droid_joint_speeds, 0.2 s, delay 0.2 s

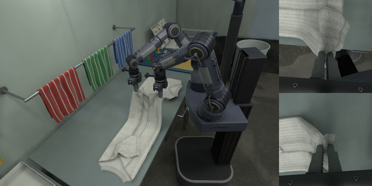R joints -30 47 -12 76 -11 66 52, 530 -39 1050, 0 0 -100, -43 -90 0, 8. L joints -34 26 -2 112 -20 54 21, 362 43 1052, 0 0 -100, -43 -90 0, 4. Torso joints 593. Base. Camera 370 923 1772, 12 -78 -61, -99 -6 -11

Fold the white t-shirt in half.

[0.00, -0.01, 0.00, 0.01, 0.00, -0.01, 0.00, 0.96, -0.01, 0.00, 0.00, 0.01, 0.00, 0.00, 0.01, 1.00, 0.000, 0.075, 0.167, 0.00]
